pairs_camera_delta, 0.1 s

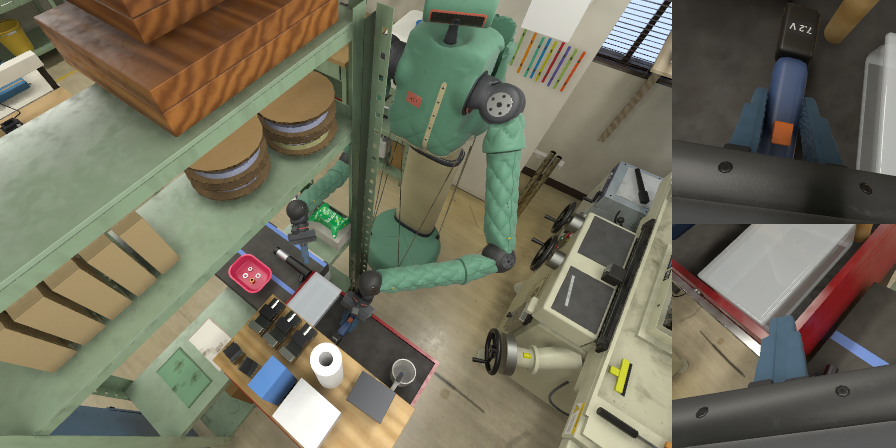R -119 149 1399, 18 98 4, -98 18 -6, 0. L 41 375 1278, -38 82 42, -76 -54 36, 30. Camera 1355, -3 -53 -85

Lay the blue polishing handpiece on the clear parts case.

R: position x=+0 y=+0 z=+0 | L: position x=-33 y=-35 z=+1 rotation rx=+0.2 ry=+2.5 rz=+4.1 grip=-10
